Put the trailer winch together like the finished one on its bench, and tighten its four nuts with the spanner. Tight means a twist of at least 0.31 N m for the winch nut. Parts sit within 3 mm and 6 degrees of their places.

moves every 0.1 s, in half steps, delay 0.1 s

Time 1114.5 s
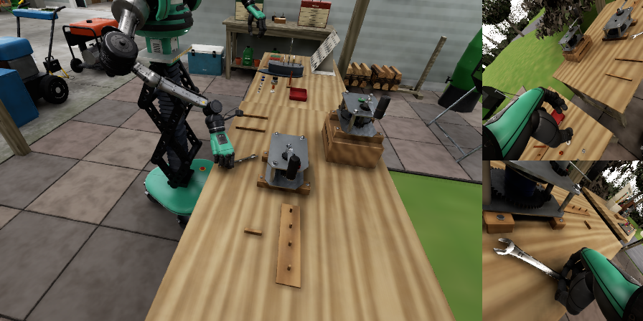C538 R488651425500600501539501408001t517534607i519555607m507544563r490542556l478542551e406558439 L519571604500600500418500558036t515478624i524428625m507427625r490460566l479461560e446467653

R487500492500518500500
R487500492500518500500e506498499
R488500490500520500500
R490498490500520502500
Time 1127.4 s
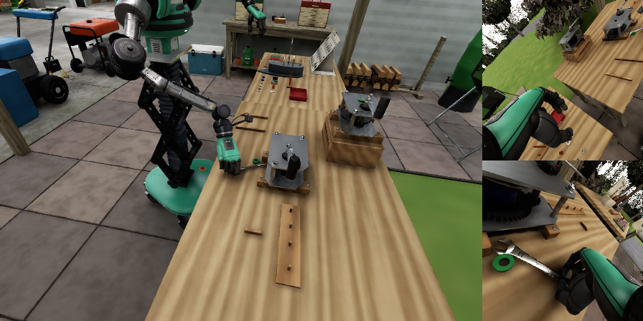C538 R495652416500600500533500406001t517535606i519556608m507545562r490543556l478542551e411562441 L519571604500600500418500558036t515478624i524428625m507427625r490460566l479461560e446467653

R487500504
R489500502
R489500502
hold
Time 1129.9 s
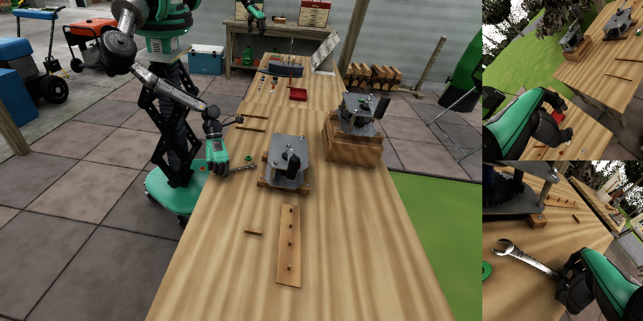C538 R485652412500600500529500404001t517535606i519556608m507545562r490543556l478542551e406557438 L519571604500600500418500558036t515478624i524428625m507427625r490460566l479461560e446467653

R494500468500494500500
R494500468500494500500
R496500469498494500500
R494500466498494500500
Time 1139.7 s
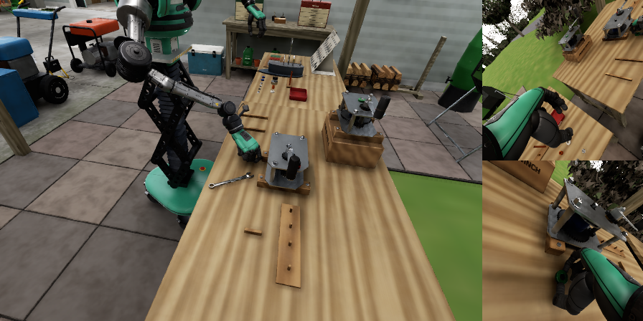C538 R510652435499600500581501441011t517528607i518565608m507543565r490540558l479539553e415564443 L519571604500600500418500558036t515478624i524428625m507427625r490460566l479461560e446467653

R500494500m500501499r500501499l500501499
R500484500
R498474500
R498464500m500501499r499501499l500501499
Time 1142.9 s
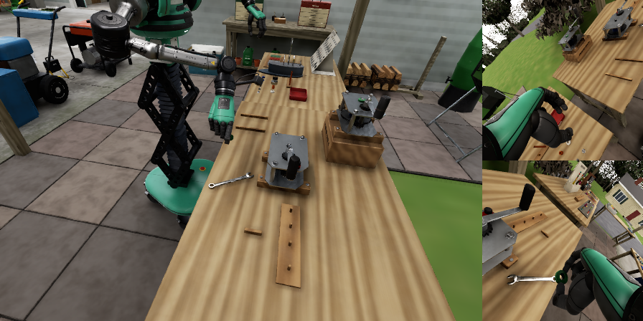C538 R490611410500600500496500400012t517528607i518564608m507545562r490542556l478542551e407544434 L519571604500600500418500558036t515478624i524428625m507427625r490460566l479461560e446468653

B509499512
B520497524
B529496535
B534496542
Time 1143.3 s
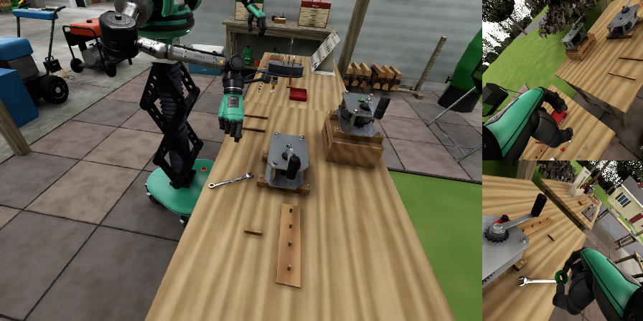C538 R500610413501600500501500400012t517528607i518564608m507545562r490542556l478542551e415544433 L520570608500600500416500554036t515478624i524428625m507427625r490460566l479461560e446467652

B536496545
Rt499503498r500501500 B535496543
B529497536
B521498526
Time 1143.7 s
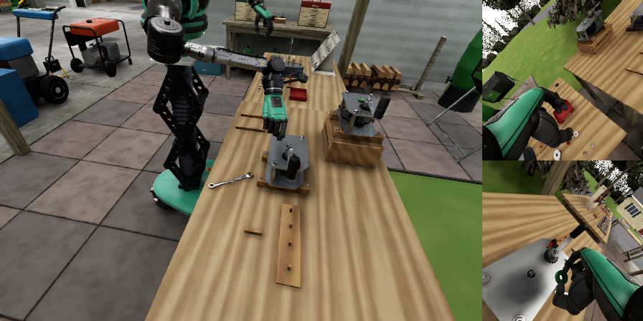C538 R536612421499600501514501401012t517528607i518564608m507545562r490543556l478542551e450544430 L531571617499600500409499542036t515478624i524428625m507427625r490460566l479461560e449468652

B511499514
hold
hold
hold
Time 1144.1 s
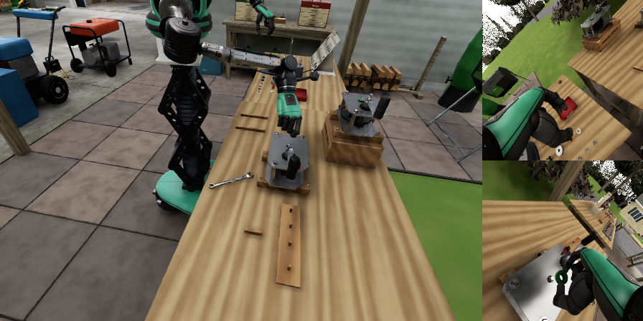C538 R542611424500600500516500401012t517528607i518564608m507545562r490543556l478542551e456544430 L531571619500600500408500540036t515478624i524428625m507427625r490460566l479461560e449468652

hold
hold
hold
hold
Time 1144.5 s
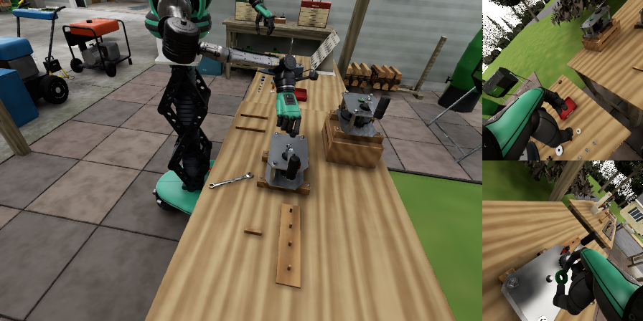C538 R542611424500600500516500401012t517528607i518564608m507545562r490543556l478542551e456544430 L531571619500600500408500540036t515478624i524428625m507427625r490460566l479461560e449468652

hold
hold
R500500500
R502502500
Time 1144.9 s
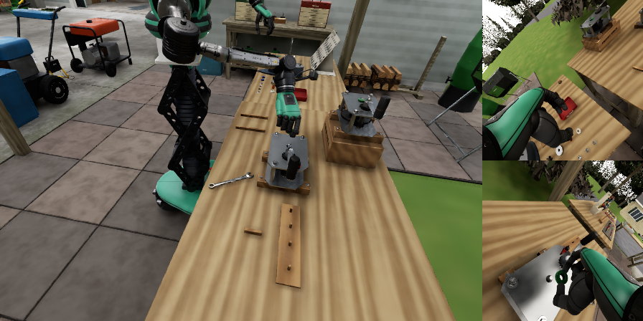C538 R541611424500600500516500401012t517528607i518564608m507545562r490543556l478542551e456544430 L531571619500600500408500540036t515478624i524428625m507427625r490460566l479461560e449468652

R502504498
R503506496
R501508496
R501510496
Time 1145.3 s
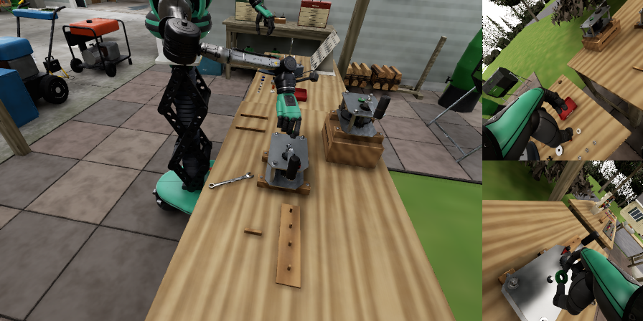C538 R542612423500600501516501401012t517528607i518564608m507545562r490543556l478542551e456544430 L531571619500600500408500540036t515478624i524428625m507427625r490460566l479461560e449468652

R501510496
R501512496
R503512496
R502512498
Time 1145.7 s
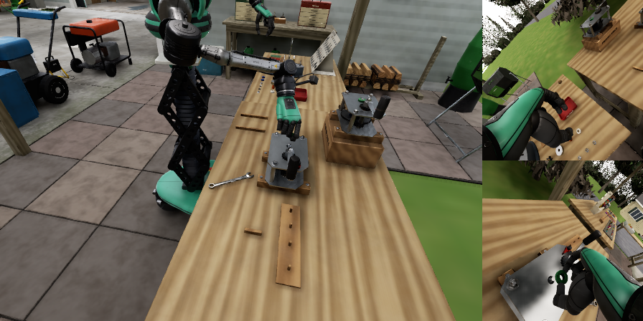C538 R542615422500600500516500401012t517528607i518564608m507545562r490543556l478542551e456546431 L531571619500600500408500540036t515478624i524428625m507427625r490460566l479461560e449468652

R500510498
R498510500
R500512500
R500512500
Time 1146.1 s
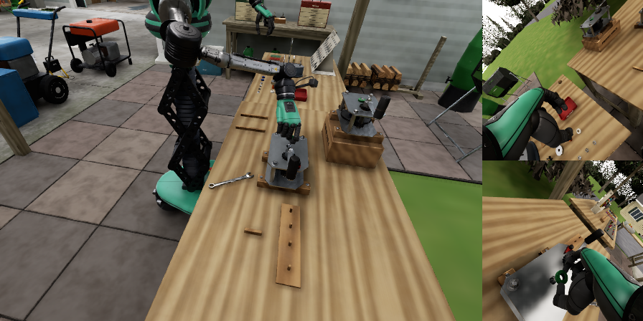C538 R542617422500600501516501401012t517528607i518564608m507545562r490543556l478542551e457547431 L531571619500600500408500540036t515478624i524428625m507427625r490460566l479461560e449468652

R500512498
R500510498
R500508500
R500506500
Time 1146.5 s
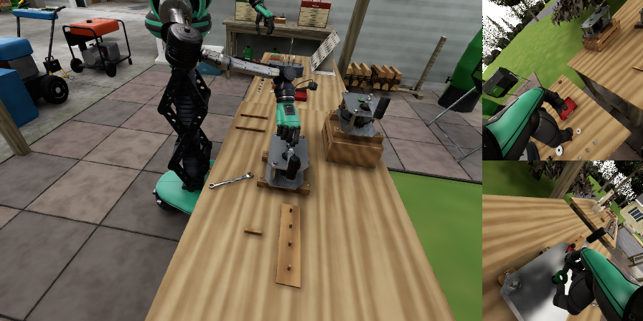C538 R542620422500600500516500401012t517528607i518564608m507545562r490543556l478542551e457548431 L531571619500600500408500540036t515478624i524428625m507427625r490460566l479461560e449468652

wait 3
R500500500
R500502500
R500504502
R500504502
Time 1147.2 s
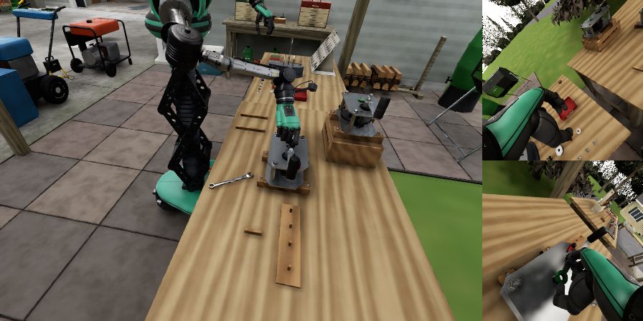C538 R542620422500600500516500401012t517528607i518564608m507545562r490543556l478542551e457548431 L531571619500600500408500540036t515478624i524428625m507427625r490460566l479461560e449468652

R500504500
R500504500
R500504500
R500504500
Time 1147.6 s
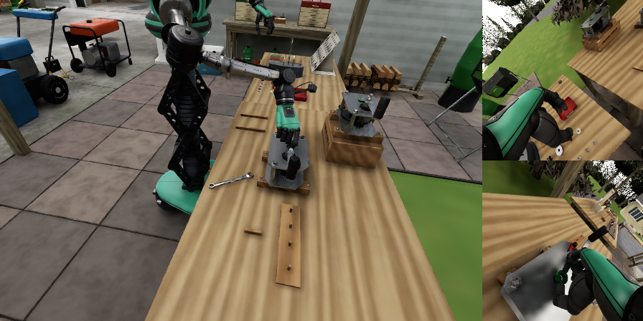C538 R542621422500600500516501401012t517528607i518564608m507545562r490543556l478542551e457549432 L531571619500600500408500540036t515478624i524428625m507427625r490460566l479461560e449468652

R500506500
R500506500
R500504500
R500504500
